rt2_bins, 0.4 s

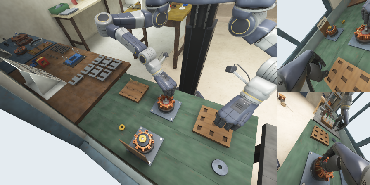R 389 7 889, 8 10 -99, 26 96 11, 0, tips 14 38 125, 16 53 126, 6 45 65, -10 42 58, -22 41 52. L 462 254 932, 0 0 -100, -91 43 0, 5, tips 15 -33 124, 16 -61 125, 7 -44 74, -10 -40 66, -22 -39 60. Base. Camera 780 165 1441, -46 -45 -77, -53 83 -17

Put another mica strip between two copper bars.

0 128 128 128 128 128 128 230 128 123 128 127 137 127 128 127 133 128 127 130 128 128 130 128 128 128 128 128 128 243 128 128 128 128 128 128 128 128 128 128 128 128 128 128 128 128 128 128
